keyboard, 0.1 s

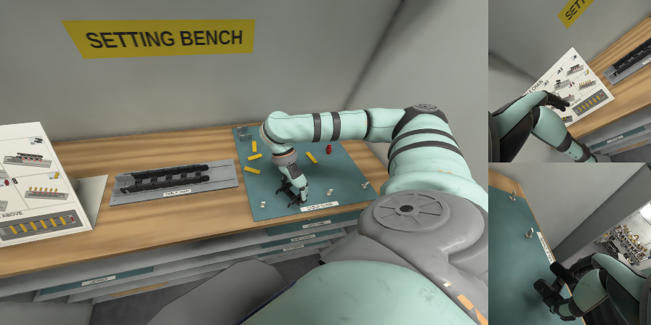R 162 479 275, 0 100 0, 58 0 -81, 51, tips 13 9 105, 17 72 105, 3 72 105. L -436 277 7, 0 100 -1, 49 -1 -87, 81, tips 13 10 103, 18 -89 104, 3 -90 105. Base. Head -29 47. Camera 542, 3 78 62, 100 -4 0

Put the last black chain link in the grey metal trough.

R> a13 r15 s3 e1 x15
